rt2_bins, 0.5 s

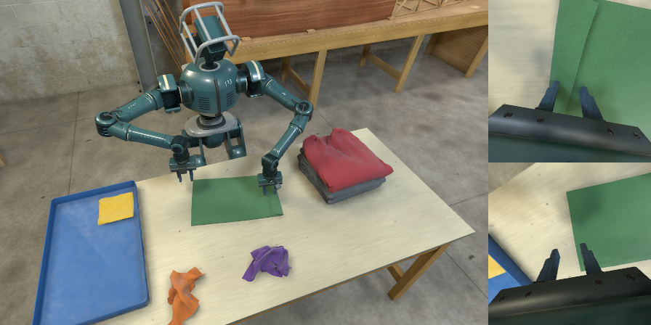R 367 -231 937, 0 0 -100, 22 98 0, 40. L 483 145 822, 1 6 -100, -23 -97 -6, 40. Base. Camera 1317 -288 1938, -67 24 -70, 34 94 0

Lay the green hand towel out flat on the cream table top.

0 128 128 128 128 128 128 162 128 128 125 128 128 128 162 128 128 128
